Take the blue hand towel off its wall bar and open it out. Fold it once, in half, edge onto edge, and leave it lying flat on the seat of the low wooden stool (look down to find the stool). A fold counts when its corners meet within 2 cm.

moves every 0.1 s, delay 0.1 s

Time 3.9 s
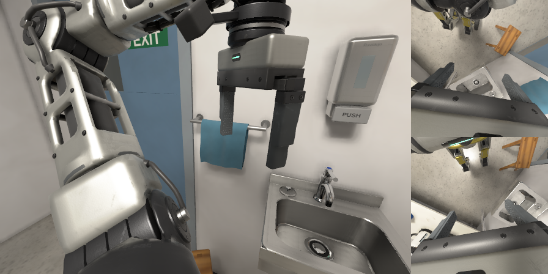C521 R552504254500600500464500593110e549470185 L513522307500600500464500593110e445487323 E569520

hold
E490507
E465523
E436542
E416556
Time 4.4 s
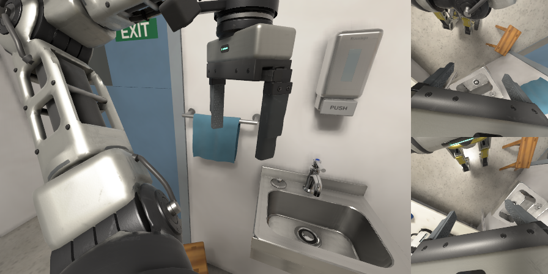C524 R550503259500600500457500590110e552469190 L506521308500600500457500590110e438486319 E565523

E417555
E439541
hold
hold
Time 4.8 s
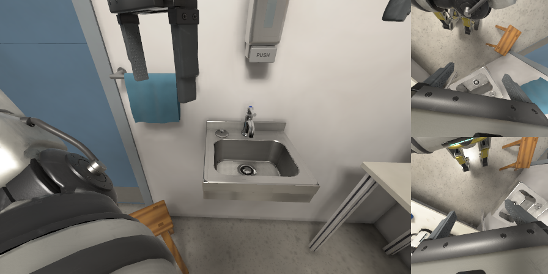C536 R538498275500600500431500572110e562465210 L481517308500600500431500572110e412482297 E546535

hold
hold
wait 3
R500502500 L500502500
R500505500e500505500 L500505500e500505500
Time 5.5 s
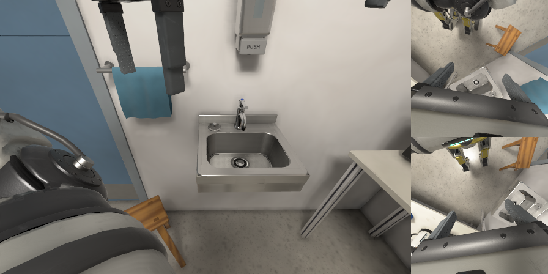C537 R537498276500600500429500570110e562464212 L479516308500600500429500570110e411482294 E544536

R500510500e500511500 L500510500e500511500
R500515500e499516500 L500514500e500516499
R500519500e500519500 L500519500e500519500
R500523500e501521500 L500523500e499521501
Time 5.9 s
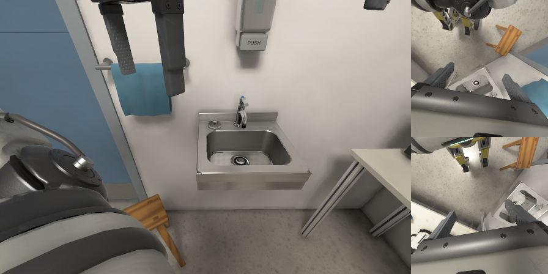C537 R537498276500600500429500570110e562464212 L479517308500600500429500570110e411482294 E544536

R500526500e503521499 L500526500e499523502
R500524500e501521500 L500524500e499522501
R500520500e500521500 L500520500e500520500
R500519500e499520500 L500519500e500520499
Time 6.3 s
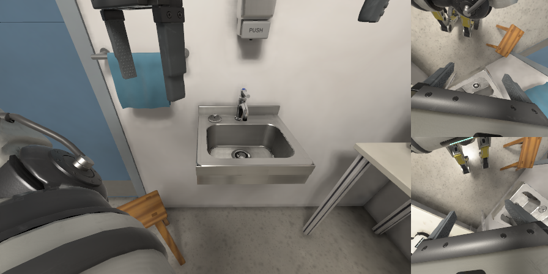C537 R537500276500600500429500570110e563464212 L479518308500600500429500570110e410482295 E544536

R500520500e500520500 L500520500e500520500
R500521500e500520500 L500521500e500520500
R500520500e500520500 L500520500e500520500
R500518500e500520500 L500519500e500520500
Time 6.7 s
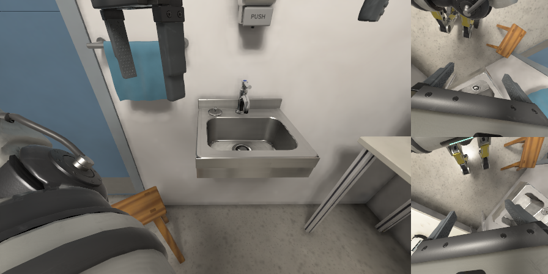C537 R537500276500600500429500570110e563464212 L479518308500600500429500570110e410482295 E544536

R500519500e500520500 L500520500e500520500
R500520500e500520500 L500520500e500520500
R500521500e500520500 L500520500e500520500
R500520500e500520500 L500519500e500520500
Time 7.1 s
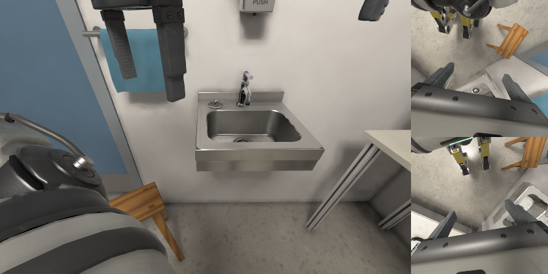C537 R537500276500600500429500570110e563464212 L479518308500600500429500570110e410482295 E544536

R500520500e500520500 L500520500e500520500
R500519500e500520500 L500519500e500519500
R500519500e500520500 L500519500e500519500
R500519500e500520500 L500519500e500519500
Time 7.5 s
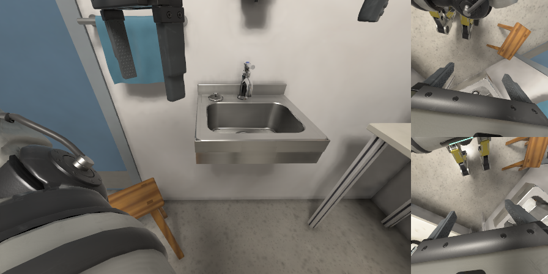C537 R537500276500600500429500570110e563464212 L479518308500600500429500570110e410482295 E544536

R500520500e500520500 L500520500e500520500
R500520500e500520500 L500521500e500520500
R500519500e500520500 L500520500e500520500
R500519500e500520500 L500519500e500520500
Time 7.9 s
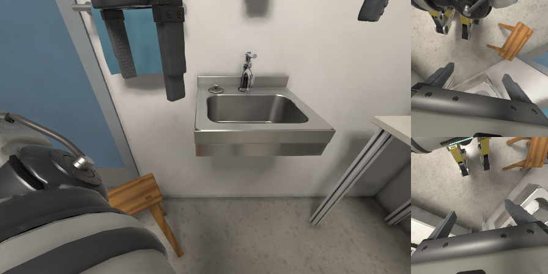C537 R537500276500600500429500570110e563464212 L479518308500600500429500570110e410482295 E544536

R500520500e500520500 L500519500e500520500
R500518500e499520500 L500517500e501519499
R500513500e497519501 L500513500e502517498
R500508500e498512500 L500508500e501511498
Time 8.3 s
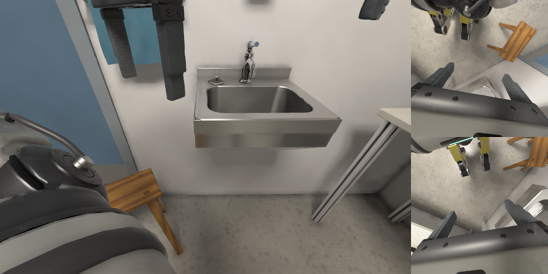C537 R537499276500600500429500570110e563464212 L479518308500600500429500570110e410482295 E544536

hold
hold
hold
hold
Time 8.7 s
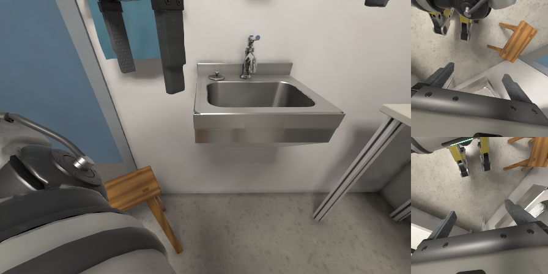C537 R537498276500600500429500570110e562464212 L479516308500600500429500570110e411482294 E544536

L500501500
L500501500499500500490
L501501503496499498500
L502501506492498495500
L504501509488497493500
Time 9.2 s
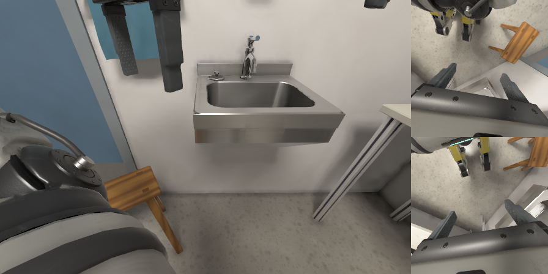C537 R537498276500600500429500570110e562464212 L479517309502600496428505569100e410482295 E544536

L505502511485496492500
L505503512484496492500
L504504512484496492500
L504504513484496492500e498516516
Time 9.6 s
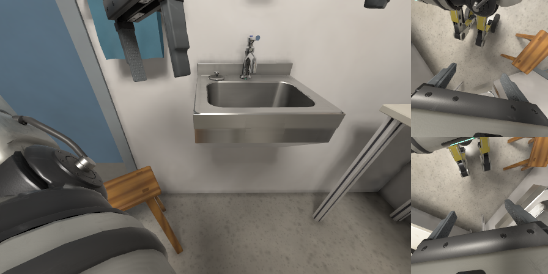C537 R537498276500600500429500570110e562464212 L481517314515595474426528561100e409489303 E544536

L505504514484496492500
L505504513484496493500
L504505513484496493500
L504505514484495493500
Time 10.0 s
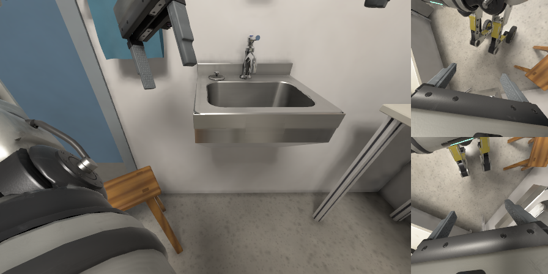C537 R537498276500600500429500570110e562464212 L483519319528584453427550547100e408496311 E544536

L505505514484495493500
L505505513484496493500e501516512
L504505514483496493500
L503504514483496493500
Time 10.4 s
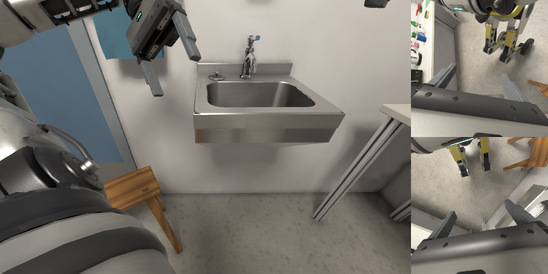C537 R537498276500600500429500570110e562464212 L485521325540566436431568527100e408504317 E544536

L503503514484496493500
L503503514484497493500
L503503514484497493500
L502503514484496493500e502518508
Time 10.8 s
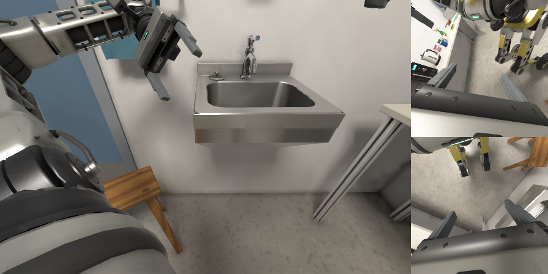C537 R537498276500600500429500570110e562464212 L486522332549543425439579505100e409513322 E544536

L501503514484496492500e502517507
L500503514483497492500
L499504514483497492500
L499505513484497492500
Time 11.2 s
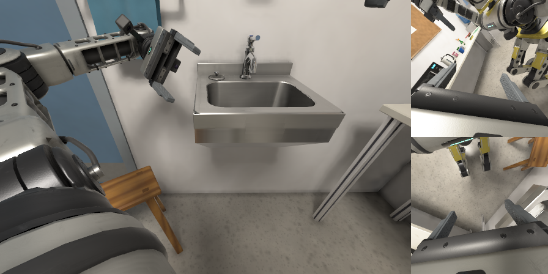C537 R537498276500600500429500570110e562464212 L486524338557517420449584481100e410521326 E544536

L498506513484496492500
L497507512484496491500e501536503
Re500500500 L497509511484497491500e501545500
L496510509484497491500e501545496
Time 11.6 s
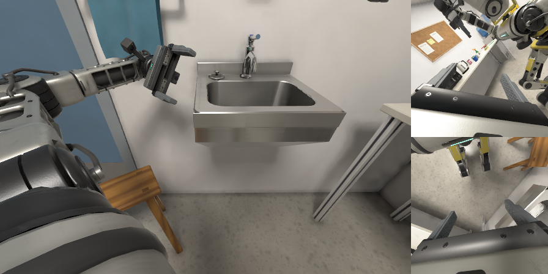C537 R537497276500600500429500570110e562464212 L485526344562489422461582458100e410532327 E544537

L495511508485497491500e501536494
L495513507484497491500
L495514506484497491500
L493515504484497491500
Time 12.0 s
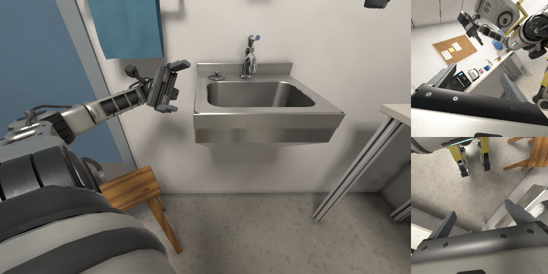C537 R537498276500600500429500570110e562464212 L483532347562463431474574437100e411550325 E544536

L493515503484497491500
L492515502484497492500e497521486
L491516502485496492500e496519484
L491516502485496492500e497521482
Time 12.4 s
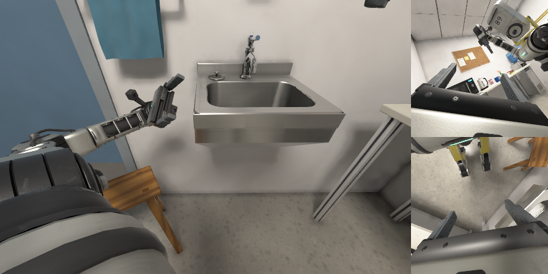C537 R537498276500600500429500570110e562464212 L480539349559440446487559420100e410561319 E544536

L490517501484496492500e497521481
L489518500484496492500e497520479
L489518500484496492500e497518478
L488518500484496492500e497517478
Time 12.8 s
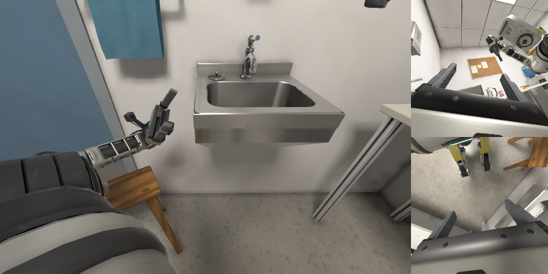C537 R537498276500600500429500570110e562464212 L475546349553422466498539408100e408570310 E544536

L487519499484495492500e497516477
L487520499484495492500e498515475
L487521499484495493500e498513475
L486522498484496493500e498512475
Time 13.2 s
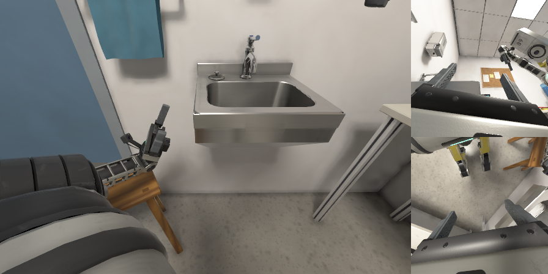C537 R537498276500600500429500570110e562464212 L469555349544411491509514401100e407577300 E544536

L485522497484496492500e499511474
L485522497484495492500e500510474
L486523496484495492500e500509474
L486524496484495492500e500508475
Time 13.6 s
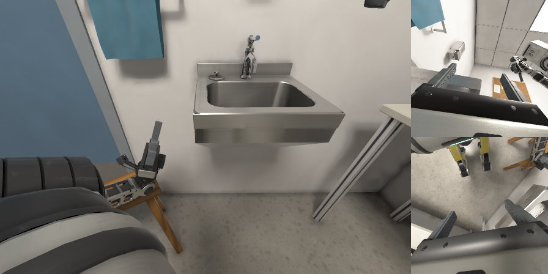C537 R537498276500600500429500570110e562464212 L463565347533407516516488402100e407582288 E544536

L485524495484495492500
L486524495484496492500
L486524494484496492500
L486524494484495492500
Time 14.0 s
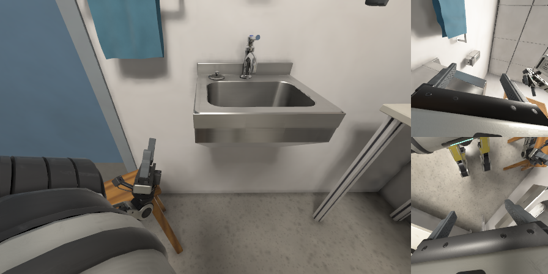C537 R537498276500600500429500570110e562464212 L457575345520411541520463409100e407585277 E544536

L486525493484495493500
L486525493484495493500e501499478
L486524492484495492500e501498480
L486524492484494492500
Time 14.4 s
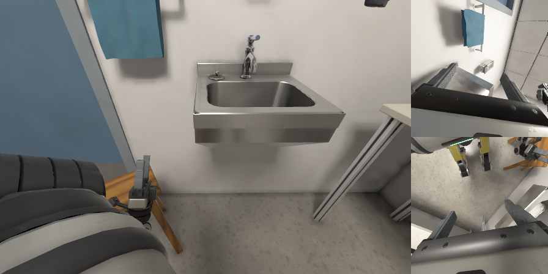C537 R537498276500600500429500570110e562464212 L450586342506422563521439423100e408586266 E544536

L486525492484494493500
L486525491485494493500
L486525490485494492500
L485525489484494492500
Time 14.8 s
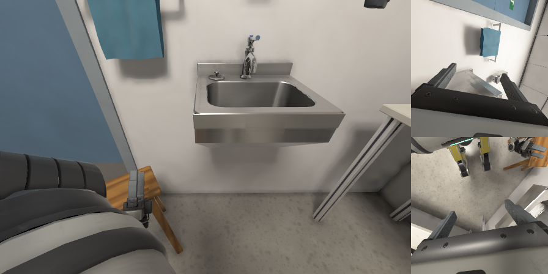C537 R537498276500600500429500570110e562464212 L444597338492440579519421442100e409585256 E544536

L485525488484494493500e499492482
L486525487484494493500
L486526487484494493500
L486526485485493493500
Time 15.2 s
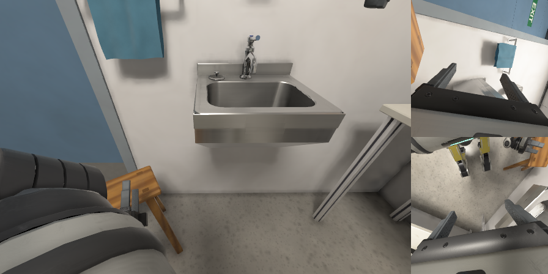C537 R537498276500600500429500570110e562464212 L438608333478462590513407464100e409582248 E544536

L486527484485493492500
L486528483484493492500
L486529482484493493500e502493487
L486532483485492493500e503496490
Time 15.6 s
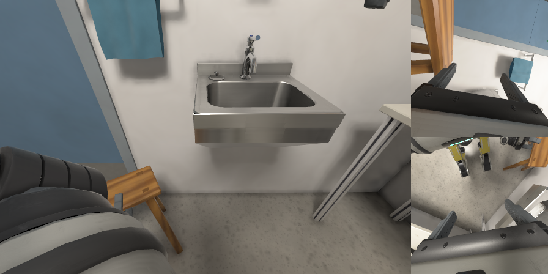C537 R537498276500600500429500570110e562464212 L431621326466487593504401488100e411579240 E544536

L486536485486491493500e506501492
L486539494490492495500
L488539506494494497500
L491531514498496500500
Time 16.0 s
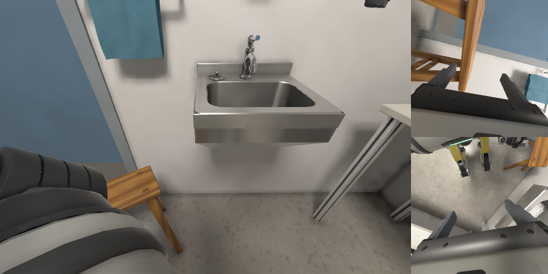C537 R537498276500600500429500570110e562464212 L425637321455507589496400506100e413580237 E544536

L495521516501498501500
L497510511501499501500
L499503504
hold
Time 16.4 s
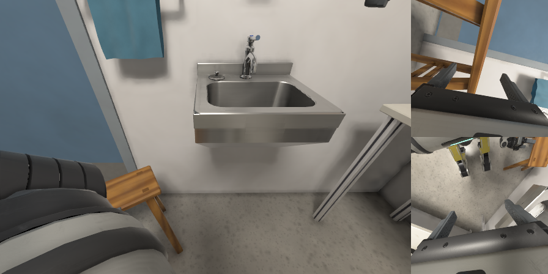C537 R537498276500600500429500570110e562464212 L423644327452506587497400505100e418587243 E544536

hold
L497501504
L494502510501500501500
L490503517
L488503520501499501500
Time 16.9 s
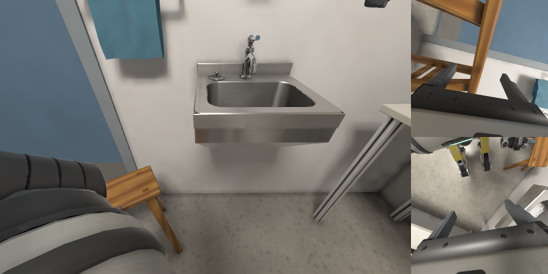C537 R537498276500600500429500570110e562464212 L422645329452506587497400505100e418588244 E544536

L487503521502498501500
L487502521
L487501521501499501500e497504517
L487500520502498501500
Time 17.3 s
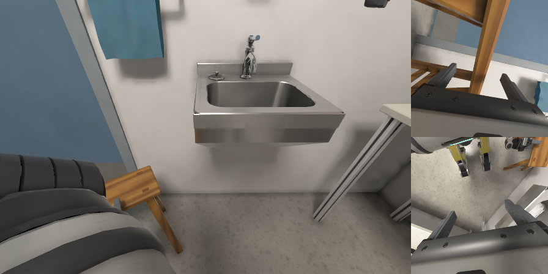C537 R537498276500600500429500570110e562464212 L416646338450503587499400503100e418590250 E544536

L489500518
L491500514501499500500
L495500507
hold
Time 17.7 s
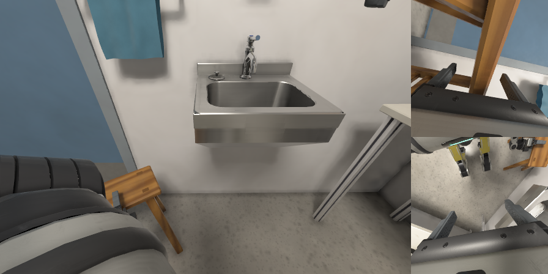C537 R537498276500600500429500570110e562464212 L412646346449500586500400500100e417592256 E544536

hold
L500500500500500500460
L500500500500500500460
L500500500500500500460
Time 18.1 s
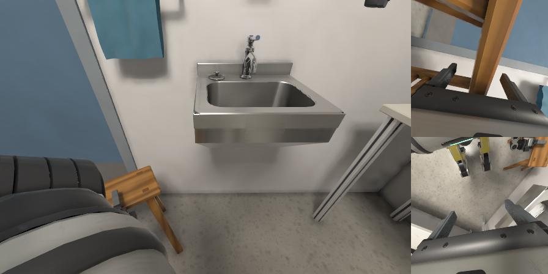C537 R537498276500600500429500570110e562464212 L411646346448500586500400500085e417592257 E544536

L500500500500500500460
L500500500500500500460
L500500500500500500460
hold
L500500500500500500460
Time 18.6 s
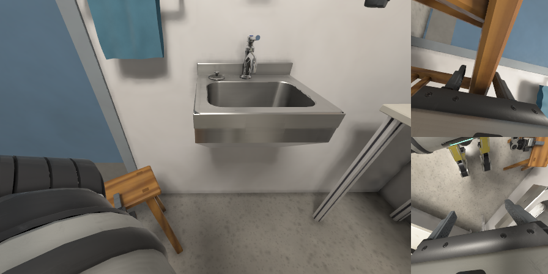C537 R537498276500600500429500570110e562464212 L411646346448500586500400500048e417592257 E544536

L500500500500500500490
L500500500500500500490
L500500500500500500490
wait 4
L500496500501500501500
L501492500503500502500
L500485500504500503500
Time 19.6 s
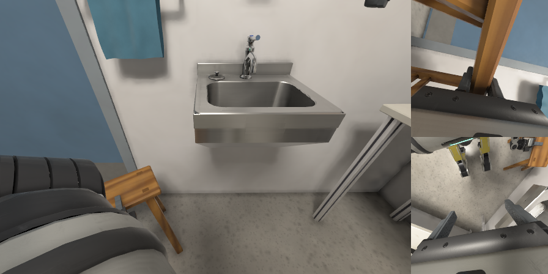C537 R537498276500600500429500570110e562464212 L411646346448500586500400500030e417592256 E544536

L499478500506499504500
L497471502
L498468502
L503465504508502505500
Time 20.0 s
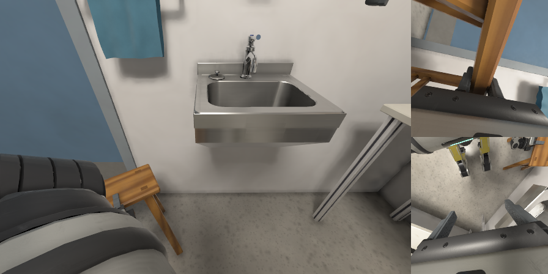C537 R537497276500600500429500570110e562464212 L411641345447502585500400502030e416590253 E544536

L511467505507503504500e494495502
L524474506507507503500
L537480507507512502500
L546483508507515502500
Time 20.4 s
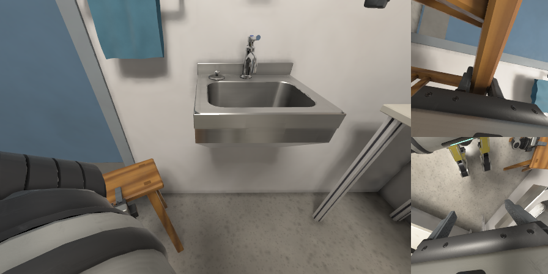C537 R537498276500600500429500570110e562464212 L418633346454500589501400501030e412586252 E544536

L549486507507515502500
L549489505506515502500
L550490503506515502500e504507513
L551491500506516502500e504507514
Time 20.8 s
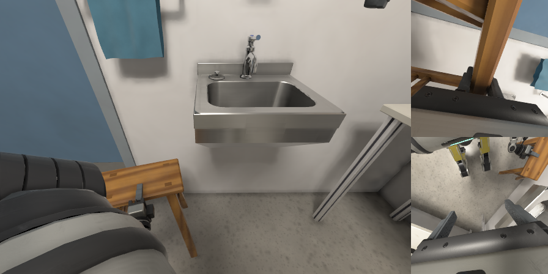C537 R537498276500600500429500570110e562464212 L439631349476500597500400500030e412587254 E544536

L551490500506516501500e505508513
L550490498506516501500e504508514
L550490496506516500500
L550490495507517500500
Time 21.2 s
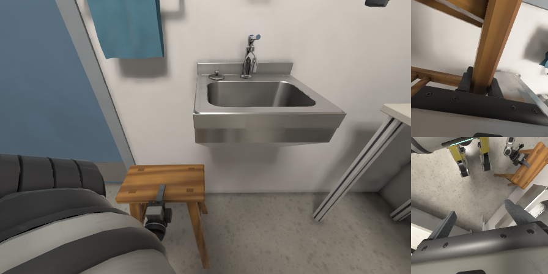C537 R537498276500600500429500570110e562464212 L460631348501500600500400500030e412588259 E544536

L551490494506518499500
L551490492506518499500
L550491491506517499500
L549490490506517499500e509507520
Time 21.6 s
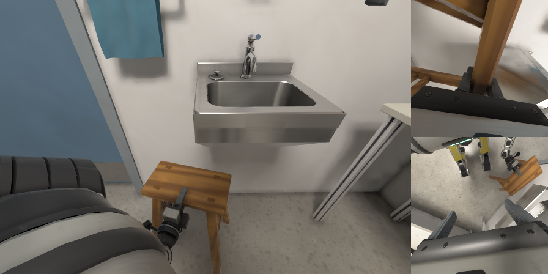C537 R537498276500600500429500570110e562464212 L482631345529500596499400500030e413590265 E544536

L549490489506518498500
L548490488506518498500
L547490487505518497500
L546490487505518497500
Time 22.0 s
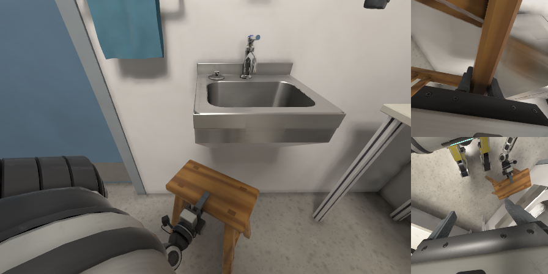C537 R537498276500600500429500570110e562464212 L503632340555499584499400499030e415592273 E544536

L546490486504518497500
L546491486503518497500e515507525
L546492484501518497500e517506526
L545492483500518497500e518505526
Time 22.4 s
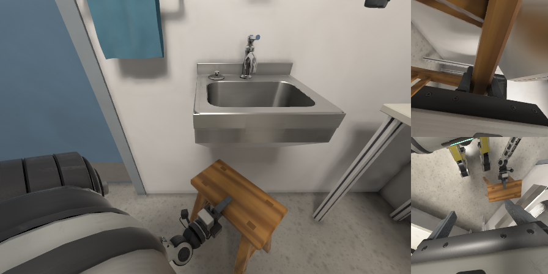C537 R537498276500600500429500570110e562464212 L522631335576496565498400496030e420594283 E544536

L545492481498518497500e520504525
L544493480497518497500
L544493479496518497500
L544493478496518497500
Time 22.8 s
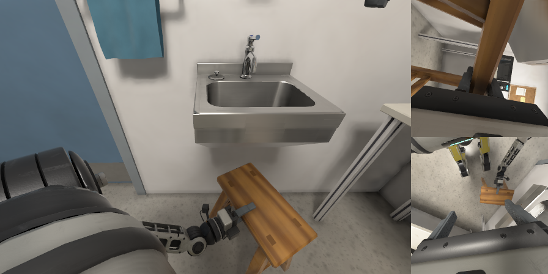C537 R537498276500600500429500570110e562464212 L541631328591495541497400494030e429596295 E544536

L544492477496518497500
L542491476495517497500
L539490476495516496500
L533489478495514496500
